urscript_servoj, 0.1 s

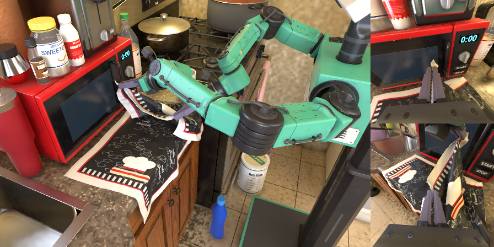R joints 110 4 -104 90 -127 49 77, 509 187 80, 71 46 -54, 54 -84 0, 3. L joints 108 54 -101 82 -113 35 37, 689 215 172, 91 -11 -41, -12 -99 1, 3. Torso joints 709. Camera 202 842 622, 31 -72 -62, -92 -39 0
servoj([1.9182, 0.0732, -1.8134, 1.5713, -2.2092, 0.8515, 1.3365]) # right
rq_move(245) # right
servoj([1.8906, 0.9455, -1.7713, 1.4233, -1.9733, 0.6039, 0.6383]) # left
rq_move(245) # left
set_torso([0.709])

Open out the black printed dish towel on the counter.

servoj([1.9868, 0.2010, -1.7928, 1.7129, -2.2245, 0.8484, 1.3493]) # right
rq_move(237) # right
servoj([1.9041, 0.9084, -1.7479, 1.4214, -1.9881, 0.6125, 0.6619]) # left
rq_move(236) # left
